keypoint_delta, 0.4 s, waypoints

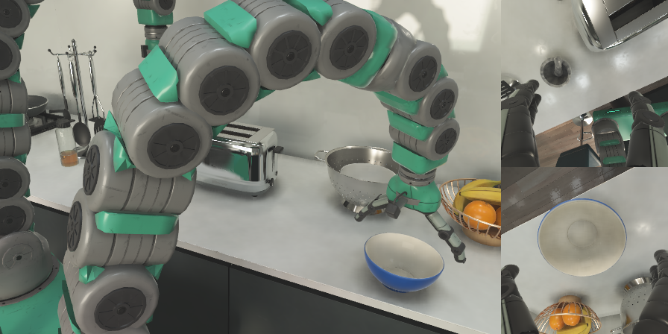R 316 442 652, 13 98 16, -72 -2 69, 126, tips 0 -98 129, 12 98 132, -12 98 132. L -236 278 1068, 0 100 0, 55 0 -83, 126, tips 0 75 145, 12 -74 147, -12 -74 147. Camera 545, 1 41 91, 100 -3 0

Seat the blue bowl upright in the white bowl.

R500524499t500502502i500498501m500499501 L500500500
